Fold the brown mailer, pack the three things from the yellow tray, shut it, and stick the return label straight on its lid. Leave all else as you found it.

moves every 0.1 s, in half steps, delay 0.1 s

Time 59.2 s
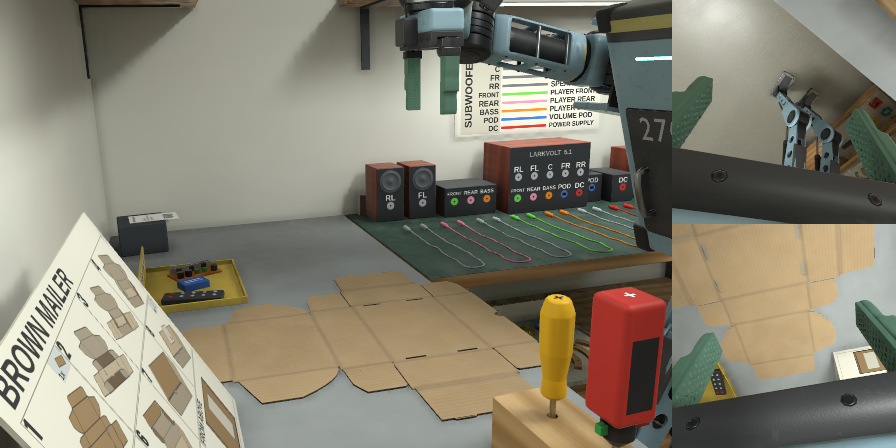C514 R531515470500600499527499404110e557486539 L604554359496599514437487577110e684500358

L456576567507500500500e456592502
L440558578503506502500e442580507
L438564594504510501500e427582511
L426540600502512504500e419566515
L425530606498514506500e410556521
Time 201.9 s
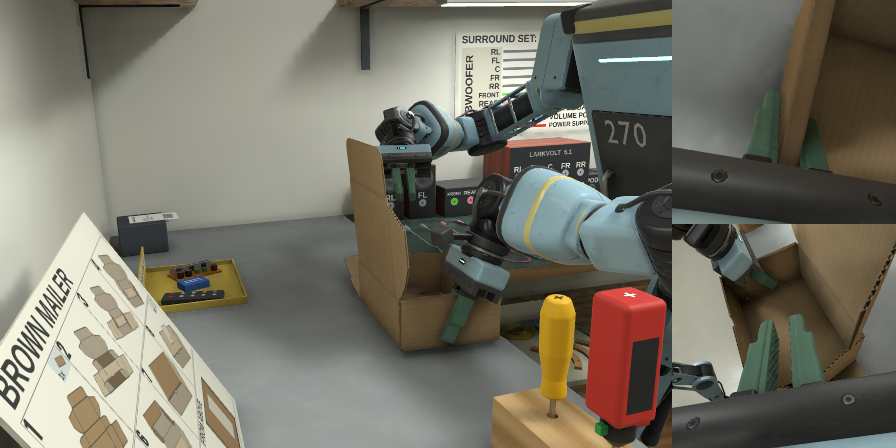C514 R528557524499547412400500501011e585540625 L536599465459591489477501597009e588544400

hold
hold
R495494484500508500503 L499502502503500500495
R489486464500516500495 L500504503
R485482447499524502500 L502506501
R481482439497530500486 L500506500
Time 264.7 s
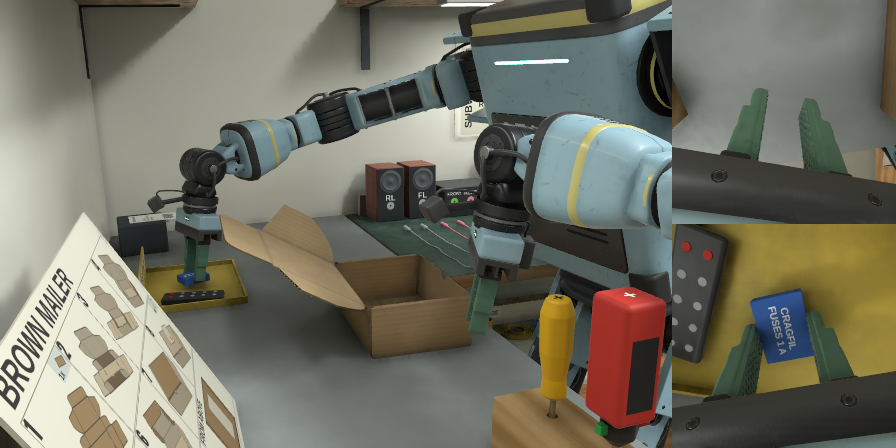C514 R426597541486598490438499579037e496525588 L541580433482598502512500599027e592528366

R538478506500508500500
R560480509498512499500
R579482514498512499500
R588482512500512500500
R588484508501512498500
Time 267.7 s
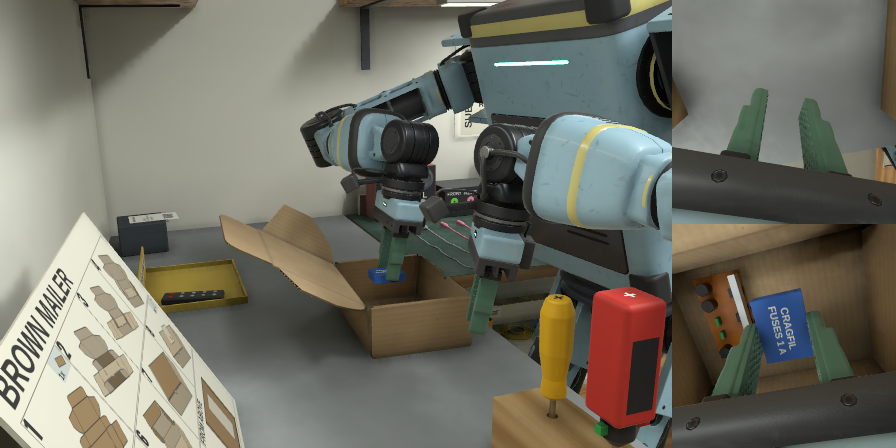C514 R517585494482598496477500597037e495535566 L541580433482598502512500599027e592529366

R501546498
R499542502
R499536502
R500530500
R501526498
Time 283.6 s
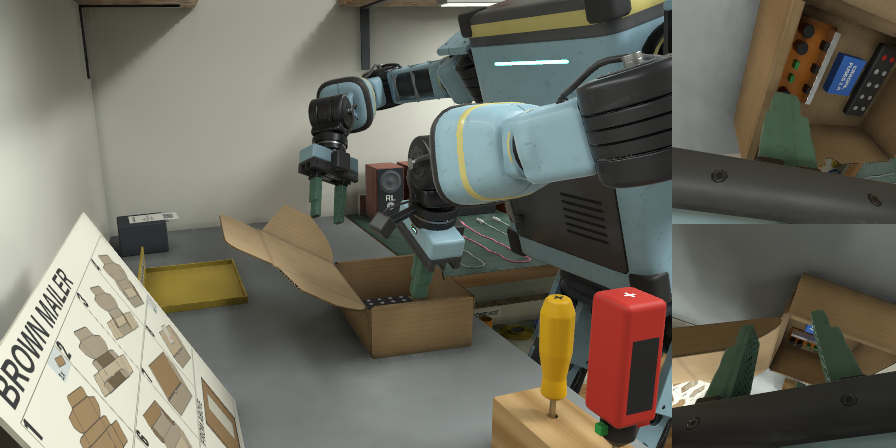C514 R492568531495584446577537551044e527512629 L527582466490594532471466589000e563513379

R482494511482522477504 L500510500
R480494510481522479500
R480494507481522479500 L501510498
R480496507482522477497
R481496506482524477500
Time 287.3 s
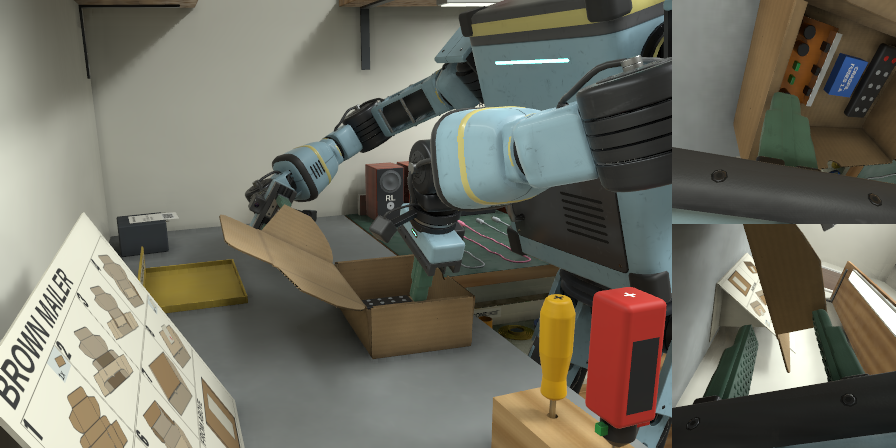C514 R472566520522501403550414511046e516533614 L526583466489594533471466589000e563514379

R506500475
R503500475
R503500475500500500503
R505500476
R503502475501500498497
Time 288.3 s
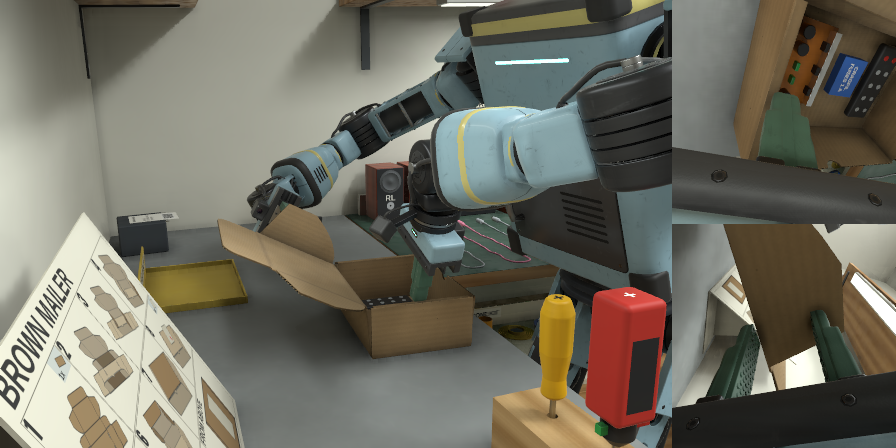C514 R475566506522500403549414511043e514536609 L527583466489594533471466589000e563514379

R506504472500500500497
R505508469 L499510502
R499508474500500500497
R496510485
R496512492500500500497
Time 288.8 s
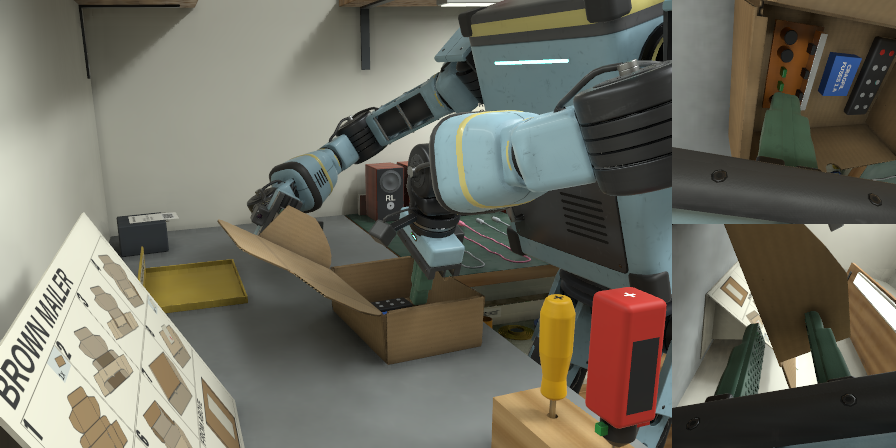C514 R476567499522500403549414511034e512539605 L527584466490594532471466589000e563514380

R495510496
R496510499500500500497
hold
R500502500500500500497
hold
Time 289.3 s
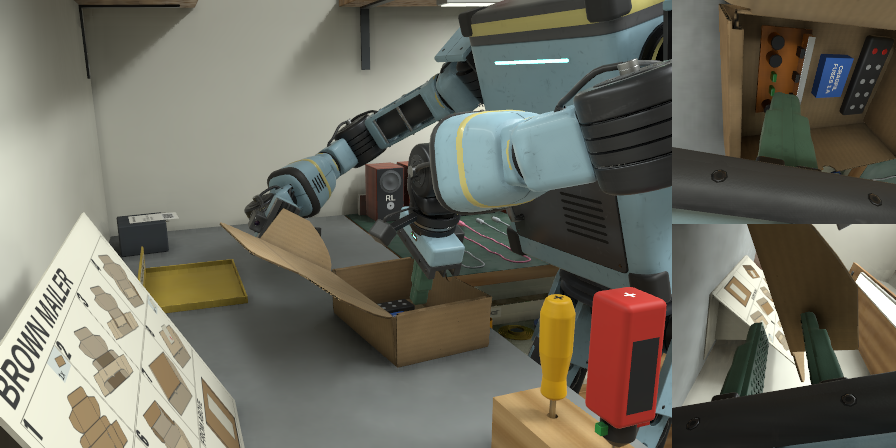C514 R475570498522500403549414511028e511540603 L527584466490594532471466590000e563514380

R500500500500500500497
hold
R500502500500500500497
hold
R500500500500500500497
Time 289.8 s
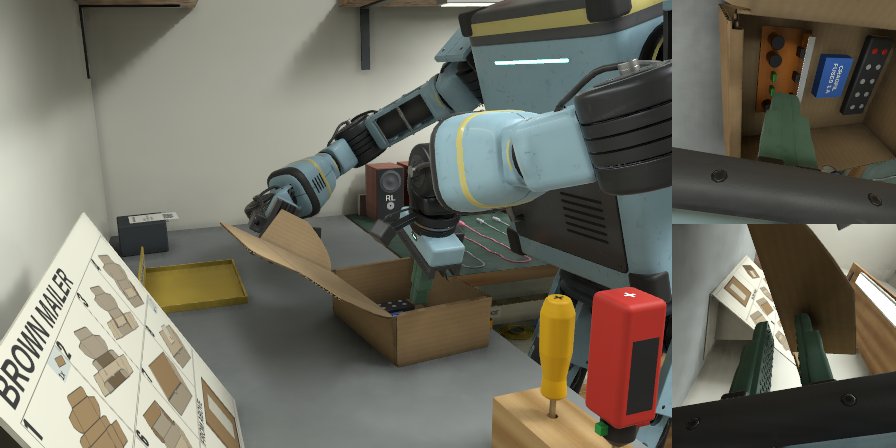C514 R475570498522500403549414511019e511540603 L527584466490594532471466590000e563514380

hold
R500500500500500500497
hold
R500502500500500500497
hold
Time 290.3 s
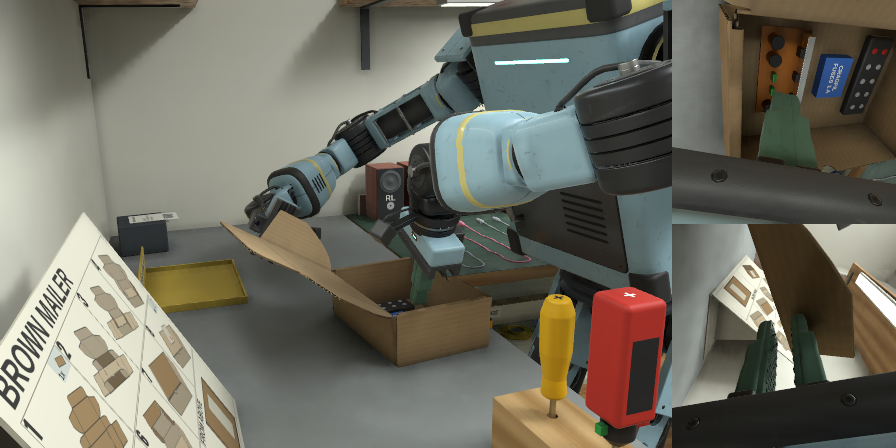C514 R475570498522500403549414511013e511540603 L527584466490594532471466590000e563514380

R500500500500500500497
hold
R500500500500500500497
hold
hold
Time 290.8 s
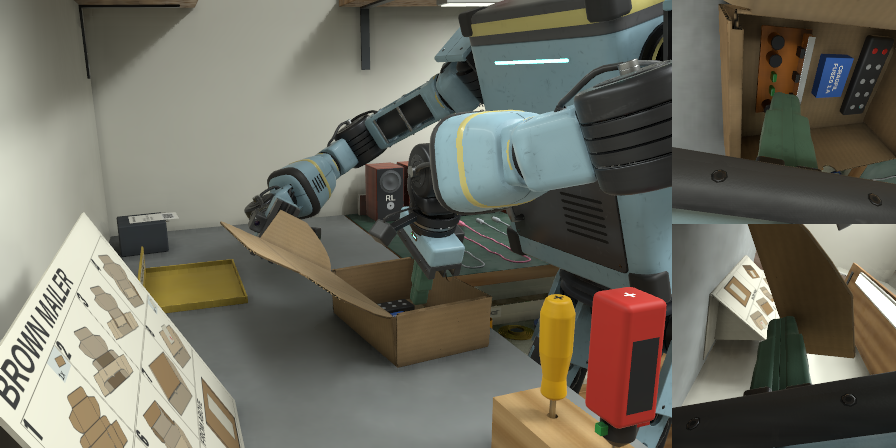C514 R475570498523500403549414511000e511540603 L527584466490594532471466590000e563514380

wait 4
L500498500
hold
hold
hold
R498498506500500500507 L501494498496498502514
R495498516500500500512 L502486497489496504516
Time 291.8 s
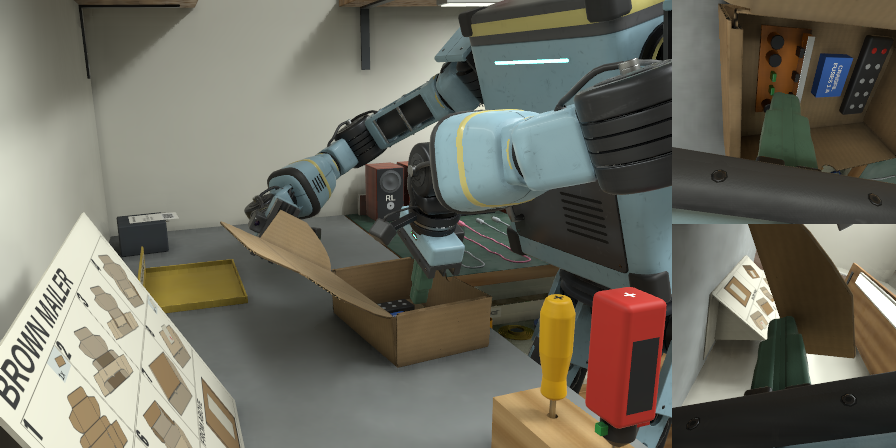C514 R475570499523500403549414511000e511540603 L527584466490594532471466590000e563514380

R494496528 L505480494482494507500
R492496534500500500508 L508482489476492509511
R491494536 L513488482473492510500e473470520
R491496536501500498507 L512492477470490510506
R492494534 L511498476469490512500
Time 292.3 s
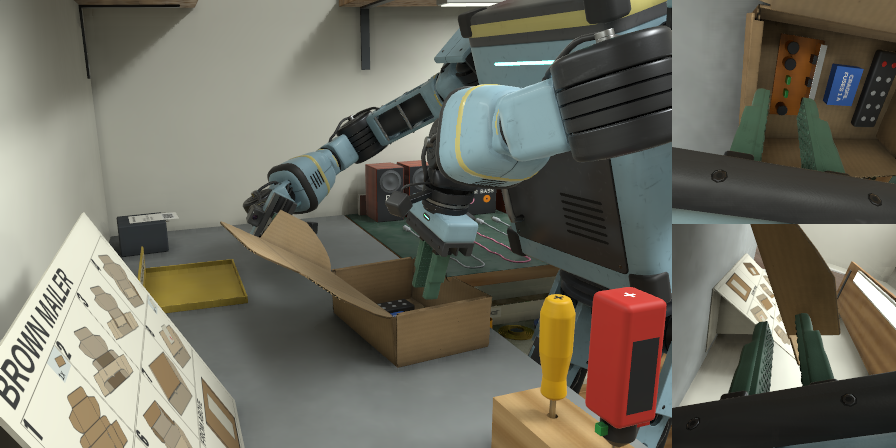C514 R473569507522500403549414511026e513538607 L529580462481597511467483593030e559508383

R491490533499500502508 L505502479472492511500
R491496533 L503520485477492508500
R491496533500500500508 L500532490482494507500
R491496533 L498540493489498504500
R491496533500500500504 L496540495
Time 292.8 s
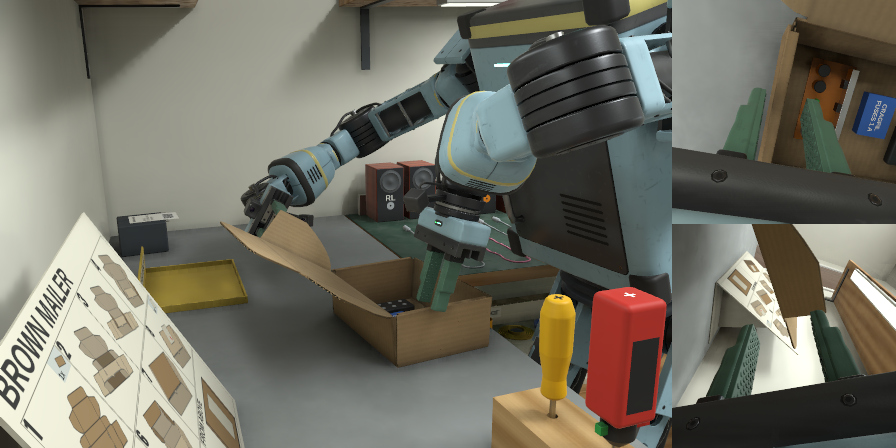C514 R470567516522500403549414511043e514536611 L530584458472595489461500592030e552508390

R494496525 L492542494e501520506
R497496518 L491544496
R497500510 L491536496
L494526498
L496512499
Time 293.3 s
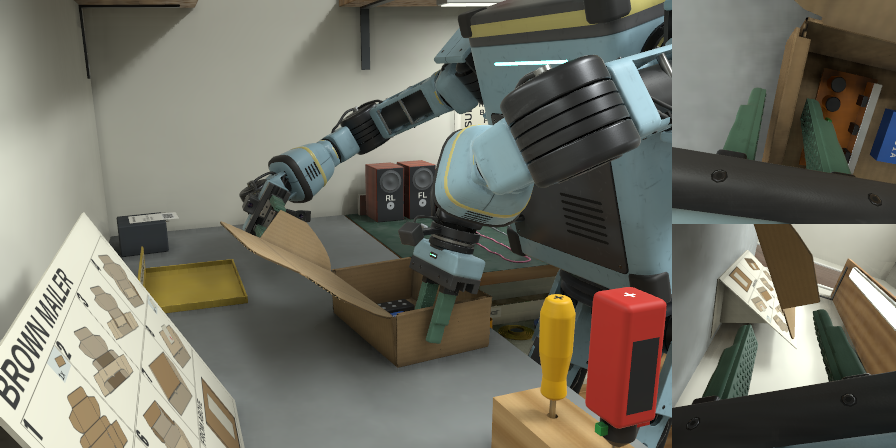C514 R469567521522500403549414511047e515534613 L528595457472595488461501592030e551514392

L500504500
hold
L500500500500500500470
hold
L500500500
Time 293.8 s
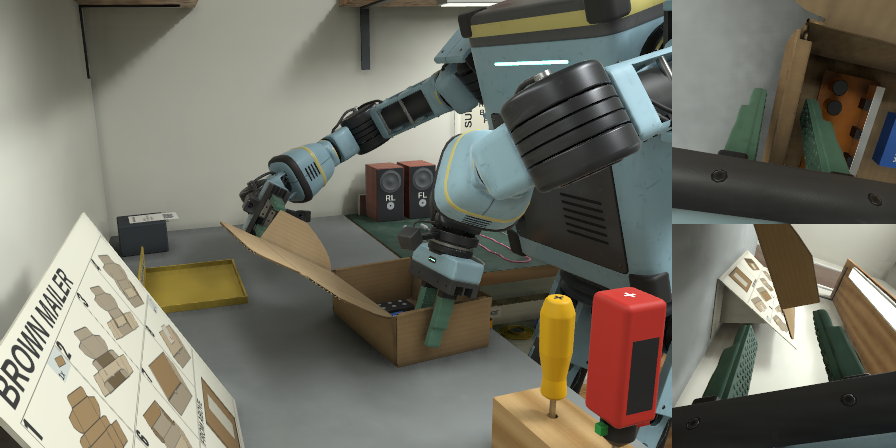C514 R469566521522500403549414511047e515534613 L528596457472595488461500592022e552515392

hold
hold
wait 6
L496500502
L492500504500502500500
L488498506500506500500
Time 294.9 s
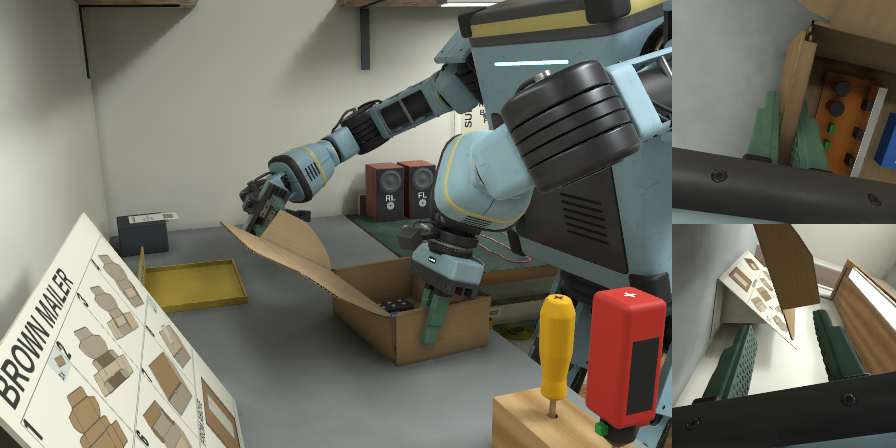C514 R469566521522500403549414511047e515534613 L527596457472595488461500592009e551515392

L484498508500508500500
L484500508500508500500
L484500508500508500500
L484500508500508500500
L482500507500508500500
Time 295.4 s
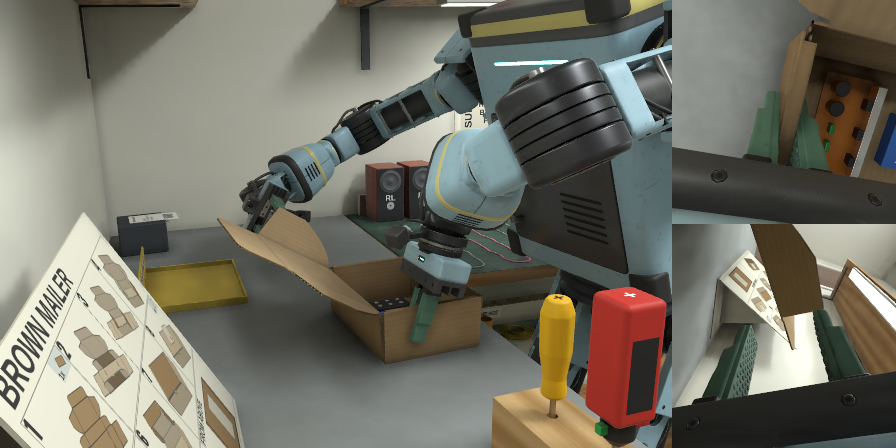C514 R469566521522500403549414511047e515534613 L523596459471595490467500595009e550515394

L482500507500508500500
L484500508500506500500
L484498508500506500500
L484498508500508500500e494490508
L488500506500506500500
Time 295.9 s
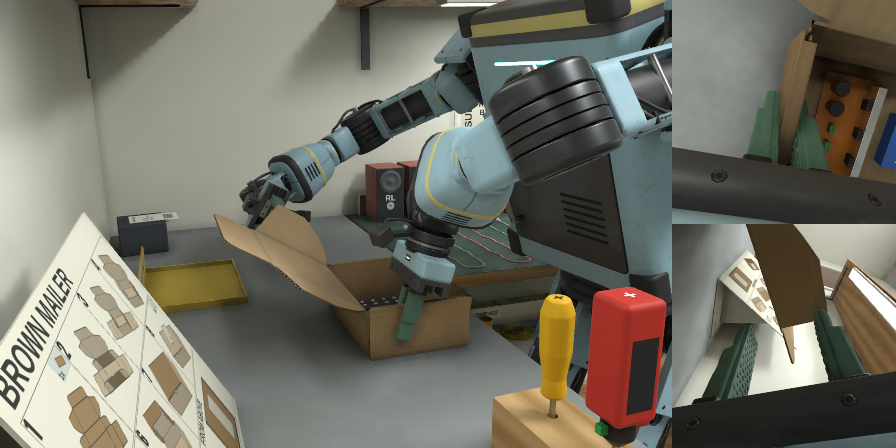C514 R469566521522500403549414511047e515534613 L519596461471595492474500597009e549514395

L492500504500504500500
L496500502
hold
hold
R502498494
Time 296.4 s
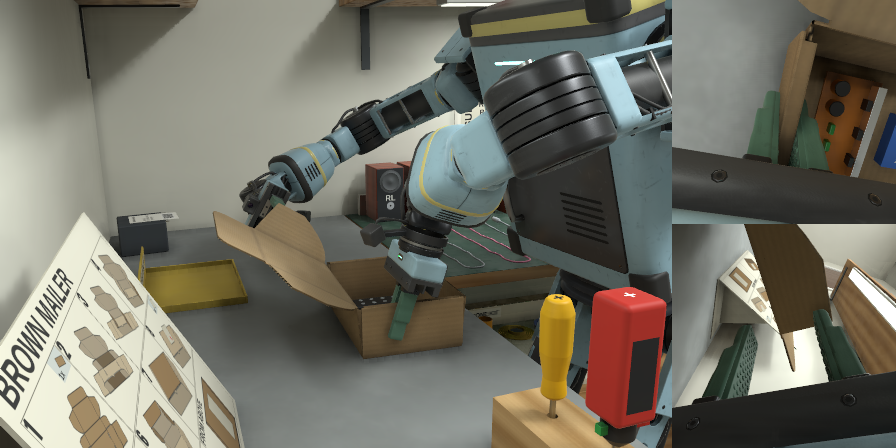C514 R469566521522500403549414511047e515534612 L517596462470595493477500597009e548513396

R502498487
R504498481500500503500
R508498476
R509498474499500502500
R510498473499500502503
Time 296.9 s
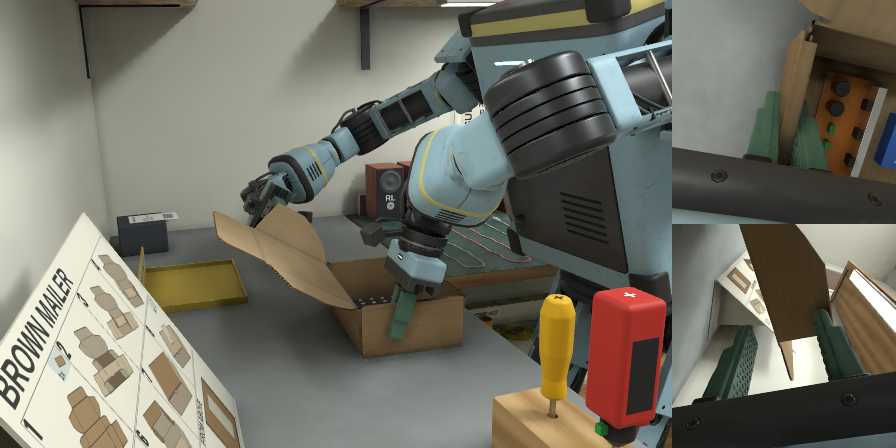C514 R470566517522501403551414511047e515534612 L517596462470595493477500597009e548513396

R506498472
R504498471
R506500472500500500496
R506502472500500500493
R506502472
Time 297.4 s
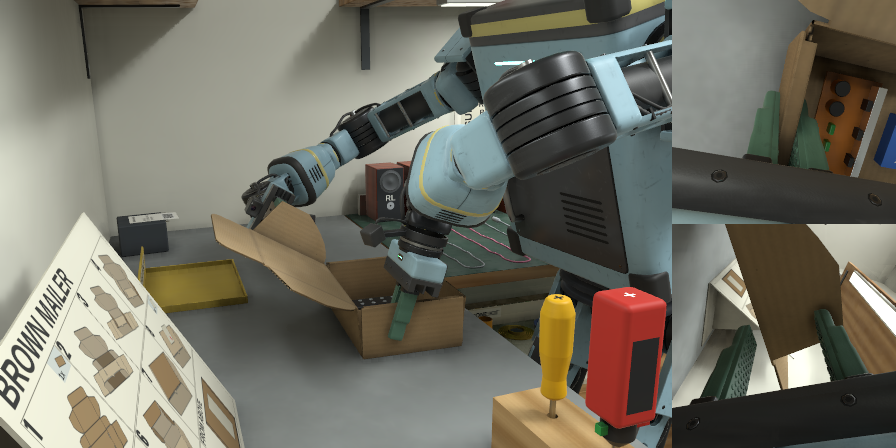C514 R472566509522500403551415512043e513536609 L517596462470595493477500597009e548513396

R507502470500500500496e490500490
R507502470
R510502466500498500497
R515504466500498500500
R517506470
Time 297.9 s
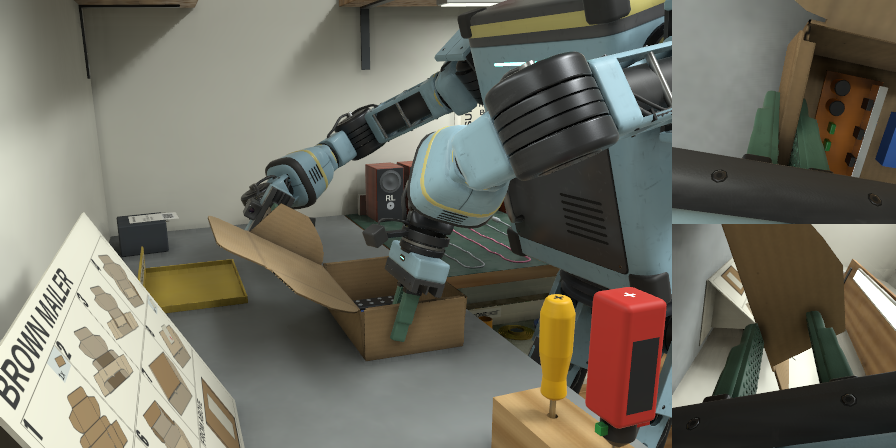C514 R471565503521501402552415510037e511536607 L517596460471595491474501597009e548513396

R519508474
hold
hold
hold
R519504501498494496504
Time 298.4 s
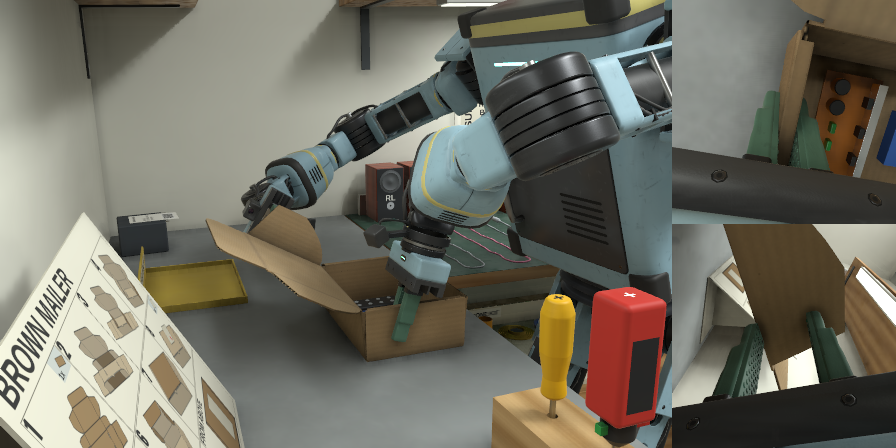C514 R471566502519501402553416509036e511537606 L518596460471595491474501596009e549513396

R515506523498494496509
R506504529
R498502523498496499515
R495502514500498500500
R496502505
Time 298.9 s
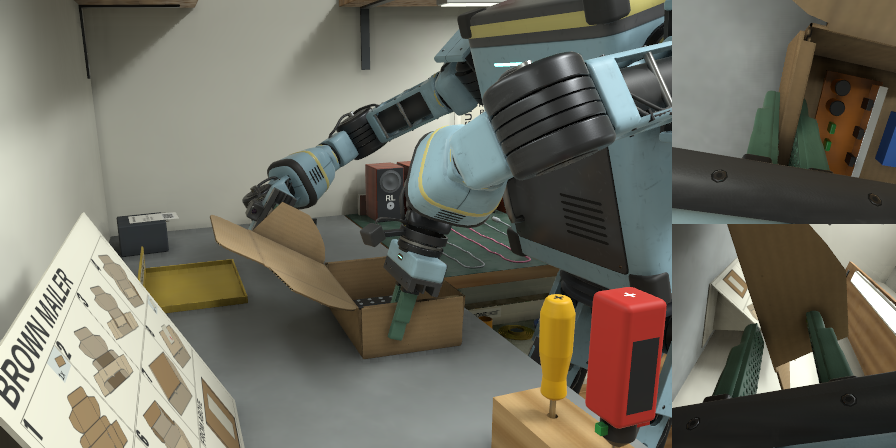C514 R472567508522500403551415512036e513536608 L517596462470595492477500597009e548513396

R497502500
hold
R501502496
R502502494
R503502490
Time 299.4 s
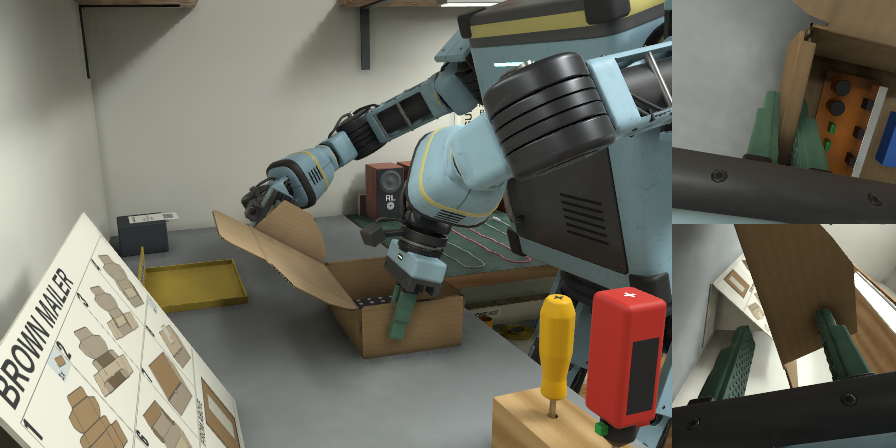C514 R472567508522500403552415512052e512536608 L517596462470595492477500597009e548513396

R503500485500500500497
R503500485500500500507
R505500486
R504500488
R503498490
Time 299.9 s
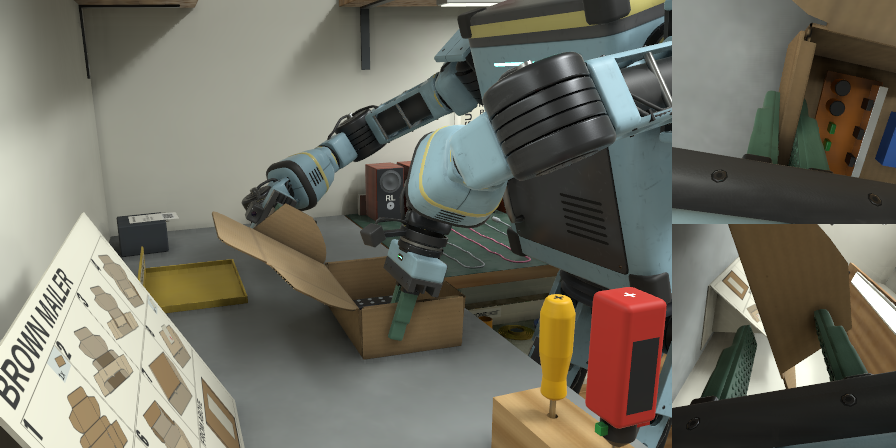C514 R473567504522500403551415512049e512537607 L517596462470595492477500597009e548513396

hold
R501500498500500500503
R501500498500500500503
R501500498500500500496
hold
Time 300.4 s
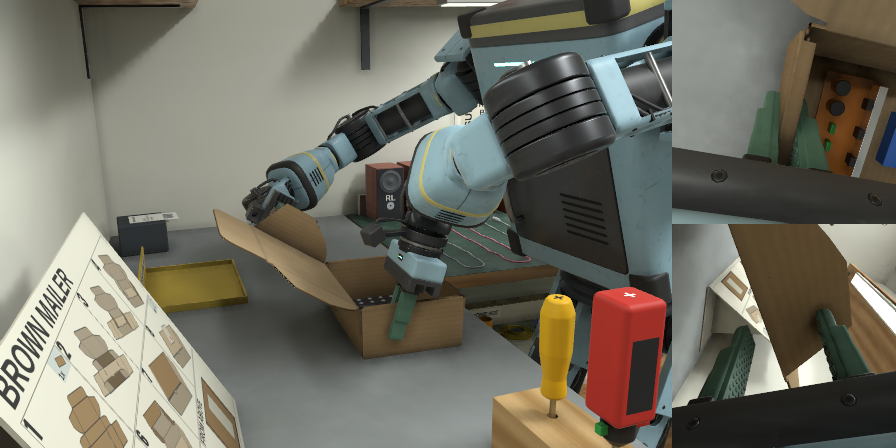C514 R473567504523500403551415512052e512537606 L517596462470595493477500597009e548513396

R501502496500502500497
R502502491500502500497
R502502487500500500497
R501504481500500500497
R500506480500500500497
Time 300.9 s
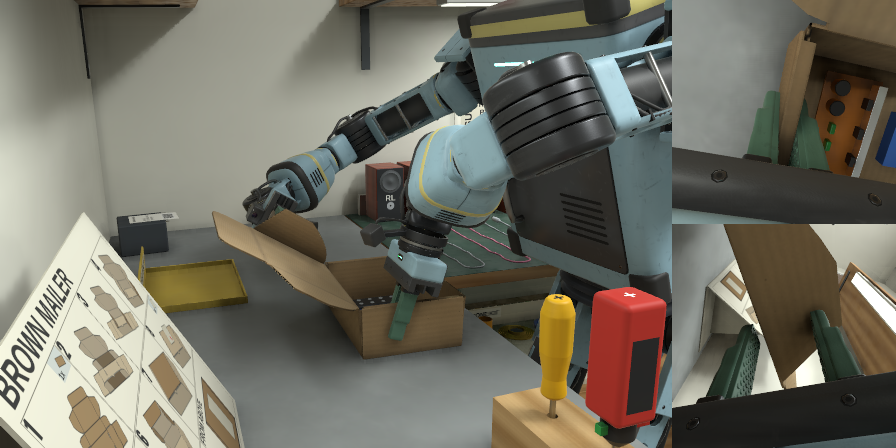C514 R473567502522500402551415512042e511538606 L517596462470595492476501597009e548513396

R500506483502500501497
R498506486503500500497
R497506490501500498497
R496506495500500500497
R497508498500500500497
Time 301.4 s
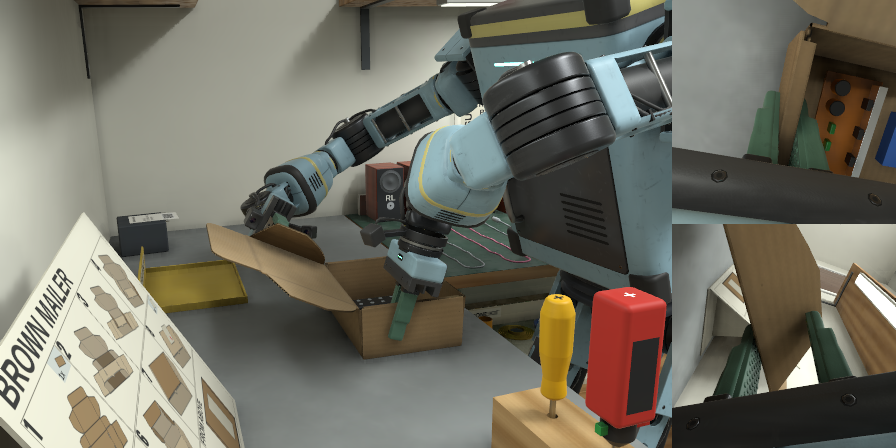C514 R473569498522500403551415511034e510539603 L517596462470595492476501597009e548513396

R498506499500500500497
R501502498500500500497
R501500498500502500497
R500500500500502500497
R500500500502500501497
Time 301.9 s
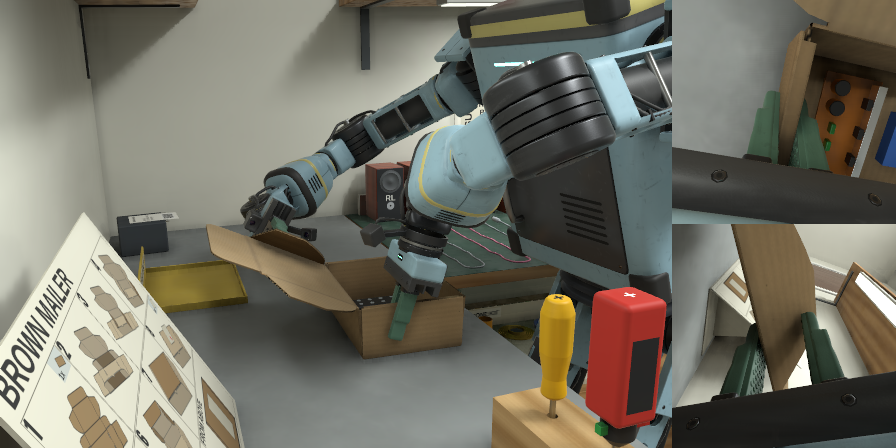C514 R472570498522500402551415512028e510540602 L517596462470595492477500597009e548513396

R498500499502500501497
R498500499500500500497
R500500500500500500497
R500500500500500500497
R500500500500500500497
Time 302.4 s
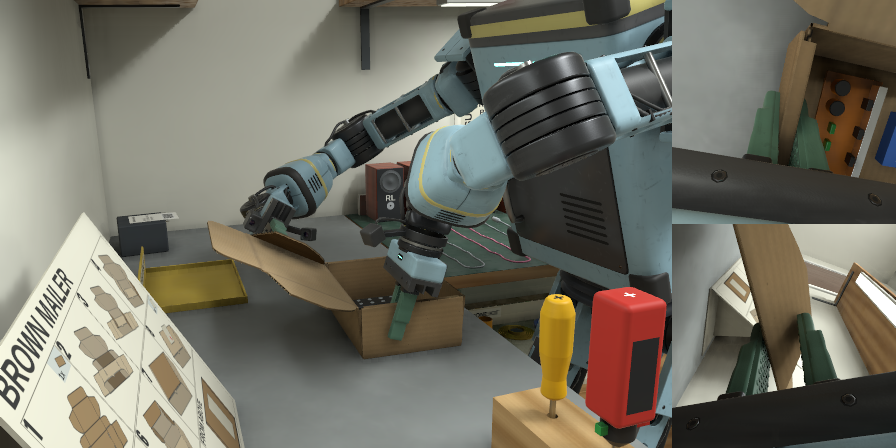C514 R472570498522500403551415511021e510540602 L517596462470595493477500597009e548513396

R500500500500500500497
R500500500500500500497
R500500500502500501497
R500500500502500501497
R500500500499500502497
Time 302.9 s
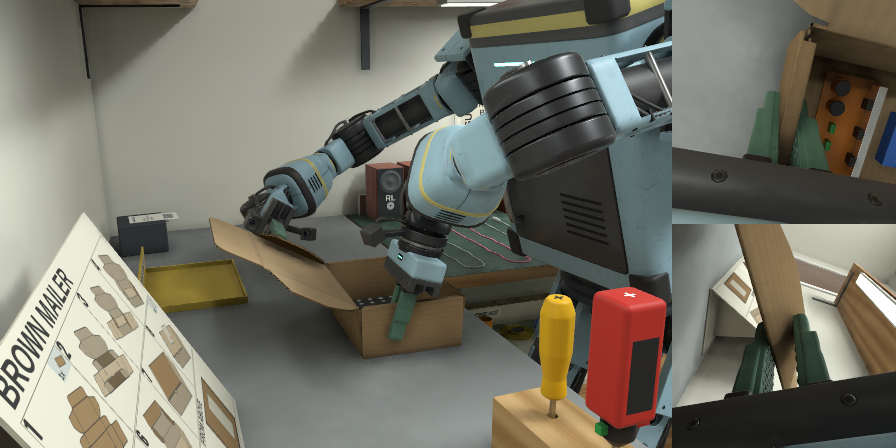C514 R472569498523501403551415511015e510540602 L517596462470595493477500597009e548513396

R498500499499500502497
R498500499500500500497
R500500500500502500497
R500500500500502500497
hold
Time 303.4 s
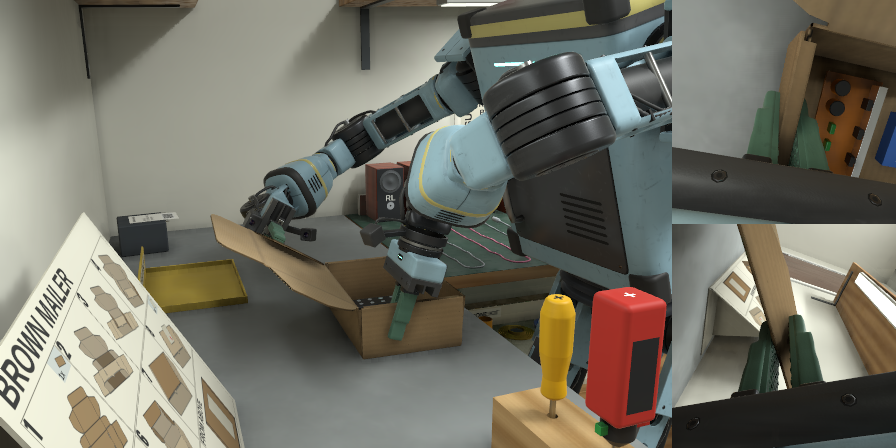C514 R472570498522500402551415512008e510540602 L517596462470595493477500597009e548513396

R500500500500500500497
hold
hold
hold
hold
L500500500500502500522
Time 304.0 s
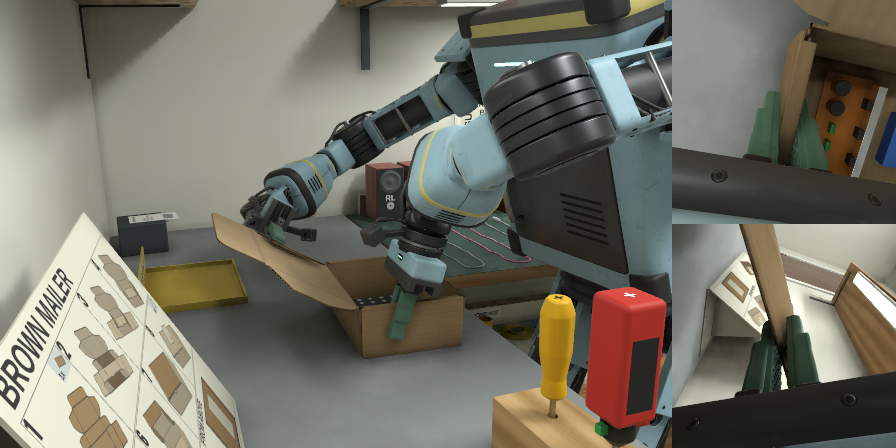C514 R472569498523499403551415513007e510540602 L517596462470595493477500597009e548513396

hold
hold
hold
R500500500502500504500 L501494498
R503494500501500508500 L504486501
